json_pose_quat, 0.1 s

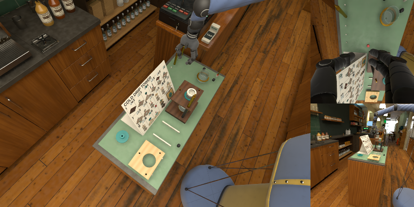R 802 -421 1127, -1 0 -100, -100 0 1, 39, tips 0 -32 176, 15 30 178, -15 30 178. Base. Camera 583 354 1910, 21 -43 -88, -83 -56 8
{"arm": {"position": [0.802, -0.421, 1.127], "rotation": [0.004, 0.706, -0.708, -0.003], "gripper": 0.039, "thumb": [0.000, -0.032, 0.176], "index": [0.015, 0.030, 0.178], "middle": [-0.015, 0.030, 0.178]}, "base": [0.000, 0.000, 0.000]}

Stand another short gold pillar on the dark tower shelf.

{"arm": {"position": [0.830, -0.459, 1.105], "rotation": [0.001, 0.706, -0.708, 0.002], "gripper": 0.040, "thumb": [0.000, -0.033, 0.176]}}
